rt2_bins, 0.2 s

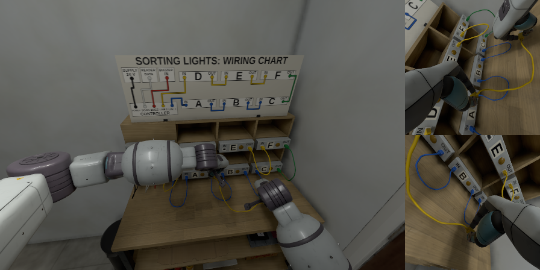R 625 -304 82, 6 -39 -92, 100 0 7, 3, tips 21 41 153, 24 73 155, 9 56 80. L 703 -55 173, 30 23 -93, -71 71 -5, 1, tips 20 -43 153, 25 -74 155, 9 -56 78. Base. Head 0 29. Camera 157 0 695, 88 0 -48, 0 -100 0

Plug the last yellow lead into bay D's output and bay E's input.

0 130 138 137 128 127 128 255 128 128 128 128 128 128 128 128 128 137 128 140 130 127 105 255 128 128 128 128 128 128 128 128 128 128 128 128 128 128
